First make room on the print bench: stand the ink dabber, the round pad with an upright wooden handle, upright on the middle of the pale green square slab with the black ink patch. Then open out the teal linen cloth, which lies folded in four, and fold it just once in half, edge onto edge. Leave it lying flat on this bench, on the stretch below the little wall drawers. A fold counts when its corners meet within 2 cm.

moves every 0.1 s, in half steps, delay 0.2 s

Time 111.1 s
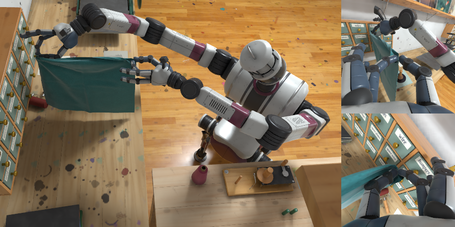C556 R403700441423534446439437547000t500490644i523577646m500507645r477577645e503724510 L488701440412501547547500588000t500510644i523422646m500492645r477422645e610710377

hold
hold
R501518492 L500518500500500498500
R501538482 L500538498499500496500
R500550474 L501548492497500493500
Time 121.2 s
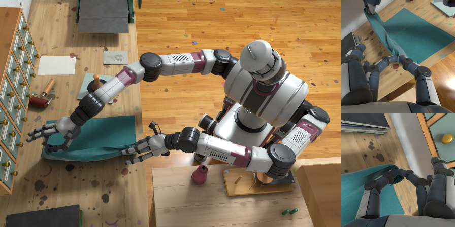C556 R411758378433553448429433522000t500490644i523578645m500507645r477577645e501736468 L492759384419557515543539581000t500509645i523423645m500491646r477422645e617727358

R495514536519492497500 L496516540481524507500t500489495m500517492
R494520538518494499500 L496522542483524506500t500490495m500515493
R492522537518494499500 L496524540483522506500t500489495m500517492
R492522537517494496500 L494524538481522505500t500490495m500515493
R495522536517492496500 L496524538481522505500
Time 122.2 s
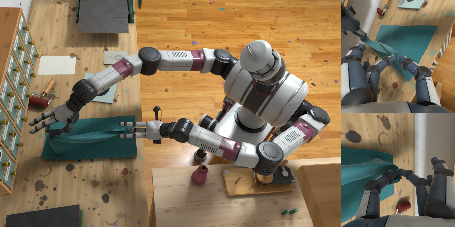C556 R408767398441570460426433490000t500490644i523578645m500507645r477577645e500736475 L490768406422556529563567539000t500509645i523423645m500491646r477422645e610734363

R499508508 L499508510496508501500
R499504504 L499502504
hold
hold
hold
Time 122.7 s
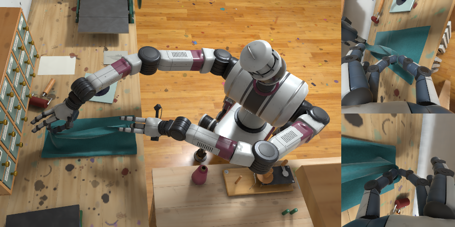C556 R407770403443574464426435483000t500490644i523578645m500507645r477577645e499736476 L489771411424556532564571527000t500509645i523423645m500491646r477422645e608737365

R500500500
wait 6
Le502490502
Re500506498 Le501470506
L502500502e500452512
Le500446516
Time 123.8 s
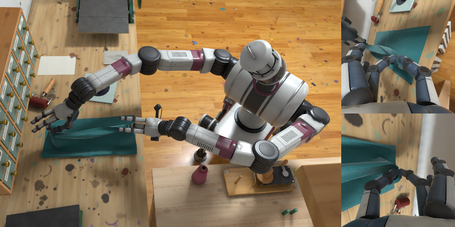C556 R407770403443574464426435483000t500490644i523578645m500507645r477577645e499736476 L489771411424556532564571528000t500509645i523423645m500491646r477422645e608736365

Le499448520
Le498454524
Le498460524
Le499466522
Le497474520
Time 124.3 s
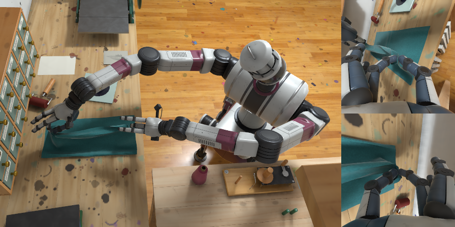C556 R407770403443574464426435483000t500490644i523578645m500507645r477577645e499737476 L489771412424556532564572528000t500509645i523423645m500491646r477422645e608723370

L498502498
hold
hold
hold
hold
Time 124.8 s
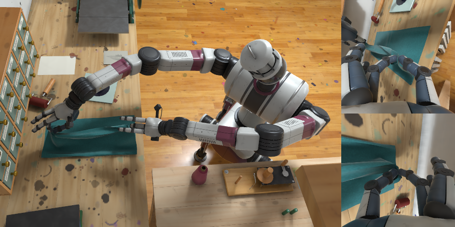C556 R407770403443574464426435483000t500490644i523578645m500507645r477577645e499737476 L489771411424556532564572528000t500509645i523423645m500491646r477422645e608718374

hold
hold
hold
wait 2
Le499508494
Le502520484
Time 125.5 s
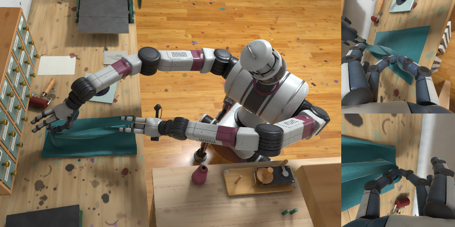C556 R407770403443574464426435483000t500490644i523578645m500507645r477577645e499737476 L489771411424556532564571527000t500509645i523423645m500491646r477422645e608718374

L500500500e501532478
Le502540476
Le501544478
Le501548480
Le501554480
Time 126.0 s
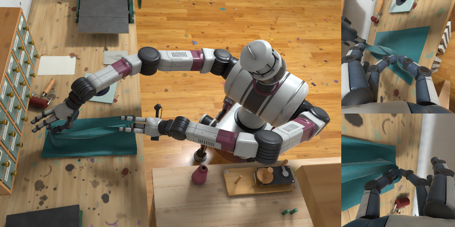C556 R407770403443574464426435483000t500490644i523578645m500507645r477577645e499737476 L489771412424556532564571527000t500509645i523423645m500491646r477422645e608724370

L500500500e498560484
R497508508502500500500 L499506506500500502500e498552490
R493518519506498499500 L498516516499502504500
R492530529508498497500 L498524526501504506500
R491536533508498497500 L498528528501504506500
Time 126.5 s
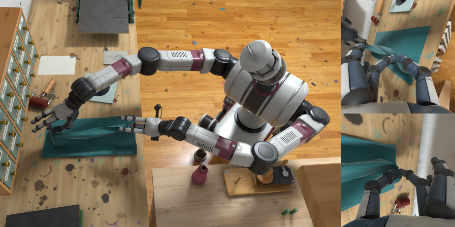C556 R407771404443574464426435482000t500490644i523578645m500507645r477577645e499737476 L489772412424556532564572527000t500509645i523423645m500491646r477422645e608738365

R491536535508496499500 L498530530501504506500
R489534535508496499500 L497530532501504506500
R489534533508498497500 L498530530501504506500
R491536533508498497500 L498528528501504506500
R491534531508498497500 L498526528501504506500
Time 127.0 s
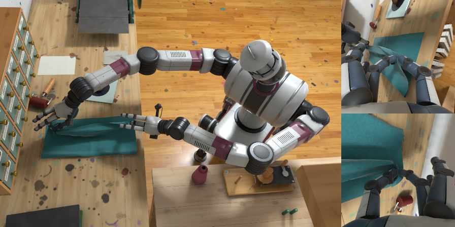C556 R404780413445578469426438475000t500490644i523578645m500507645r477577645e498740479 L488779420422551536561575526000t500509645i523423645m500491646r477422645e607743367

R492530529508498497500 L498524526501504506500
R495520518 L500518516
hold
R500502502 L500502502
R500500500
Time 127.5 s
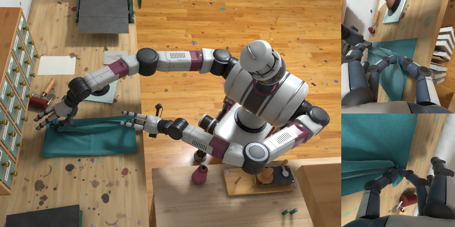C556 R402787419448581473425441470000t500490644i523578645m500507645r477577645e498743480 L488785426421548538558578524000t500509645i523423645m500491646r477422645e605747369

hold
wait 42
Lt500492496i500498500m500513494r500498499
Lt500499498i500489495m500504497r500489494
Lt500508500i500485492m500493500r500485491
Lt500512500i500481487m500489501r500480487
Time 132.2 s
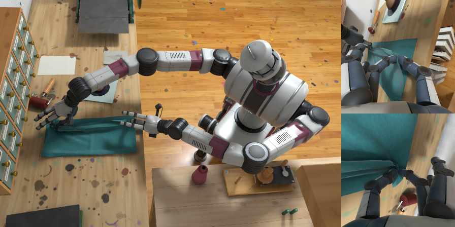C556 R402787419448581473425441470000t500490644i523578645m500507645r477577645e498743480 L488785426421548538558578524000t500509645i523422645m500492646r477422645e605747369

Lt500512501i500486490m500488502
Lt500508501i500489492m500493501r500490492
Lt500503500
Lt500501500
Lr500497497
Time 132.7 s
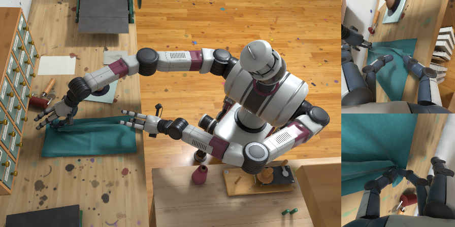C556 R402787419448581473425441470000t500490644i523578645m500507645r477577645e498743480 L488785426421548538558578524021t500520645i523401632m500482646r477401632e605747369

hold
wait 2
L514486500
L528472500
L533464497500498498500
L533466495503496494500
